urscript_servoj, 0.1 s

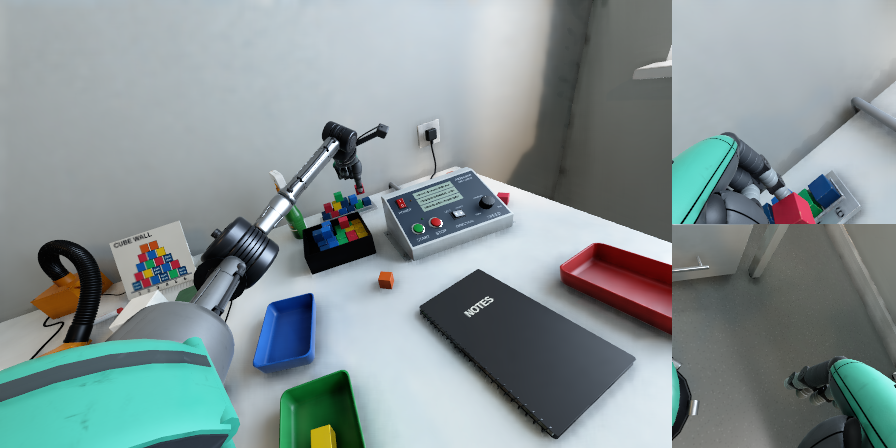R joints 51 108 -112 140 -17 -32 97, 168 -340 517, -33 0 -94, 94 0 -33, 96, tips 15 -12 123, 21 106 124, 4 106 125, -13 107 122, -28 104 102. L joints 95 55 -49 61 36 -76 47, 711 567 852, 12 8 -99, -65 -75 -13, 11, tips 15 -29 124, 15 -65 125, 7 -45 63, -11 -42 56, -22 -41 51. Torso joints 80. Base. Head 48 15. Camera 231 69 1121, 51 72 -48, 69 -67 -27
servoj([0.8881, 1.8902, -1.9474, 2.4377, -0.2898, -0.5653, 1.6995]) # right
rq_move(0) # right
set_thumb([0.015, -0.012, 0.123]) # right
set_index([0.021, 0.106, 0.124]) # right
set_middle([0.004, 0.106, 0.125]) # right
set_ring([-0.013, 0.107, 0.122]) # right
set_little([-0.028, 0.104, 0.102]) # right
servoj([1.6555, 0.9681, -0.8472, 1.0705, 0.6360, -1.3285, 0.8212]) # left
rq_move(226) # left
set_thumb([0.015, -0.029, 0.124]) # left
set_index([0.015, -0.065, 0.125]) # left
set_middle([0.007, -0.045, 0.063]) # left
set_ring([-0.011, -0.042, 0.056]) # left
set_little([-0.022, -0.041, 0.051]) # left
set_torso([0.080])
set_base([0.000, 0.000, 0.0000])
set_head([0.8363, 0.2615])

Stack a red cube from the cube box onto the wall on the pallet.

servoj([1.7593, 0.8092, -0.8785, 0.7666, 0.5212, -1.2722, 0.8388]) # left
rq_move(255) # left
set_thumb([0.016, -0.042, 0.121]) # left
set_index([0.017, -0.053, 0.122]) # left
set_middle([0.007, -0.044, 0.063]) # left
set_ring([-0.011, -0.043, 0.056]) # left
set_base([0.000, 0.000, 0.0003])
set_head([0.8348, 0.2635])
